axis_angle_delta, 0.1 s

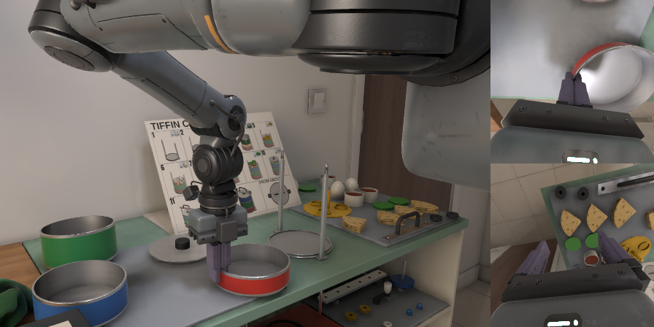R 481 -619 152, 0 1 -100, 0 100 1, 94. L 458 86 39, 0 0 -100, -15 -99 0, 5. Base. Camera -148 489 414, 77 -59 -23, -60 -80 1

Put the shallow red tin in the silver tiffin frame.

right position: 0.0 0.0 0.0
left position: 0.0 0.0 0.0; gripper: 0.0
